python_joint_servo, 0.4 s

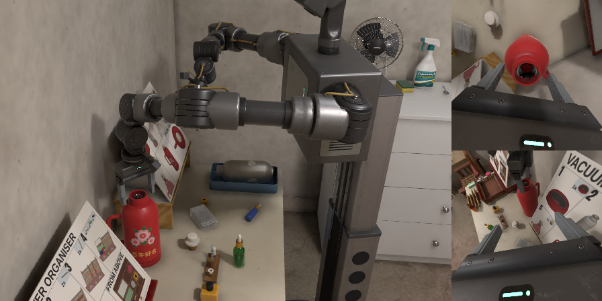R joints 79 59 -81 137 -43 -19 -80, 467 -155 1220, 44 66 -61, 84 -55 1, 110. L joints 96 -2 -117 58 -69 20 -84, 619 63 1097, 0 0 -100, 84 55 0, 88. Torso joints 933. Base. Camera 525 1297 1955, -12 -86 -50, -99 13 1
right.servo_j([1.382, 1.037, -1.408, 2.398, -0.747, -0.330, -1.399])
right.gripper.move(0.110)
left.servo_j([1.680, -0.038, -2.047, 1.019, -1.210, 0.342, -1.472])
left.gripper.move(0.088)
torso.move(0.933)
base.move(0.000, 0.000, 0.000)

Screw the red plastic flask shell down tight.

right.servo_j([1.362, 1.039, -1.407, 2.392, -0.735, -0.336, -1.420])
left.servo_j([1.634, -0.028, -1.953, 0.982, -1.281, 0.264, -0.615])
torso.move(0.938)
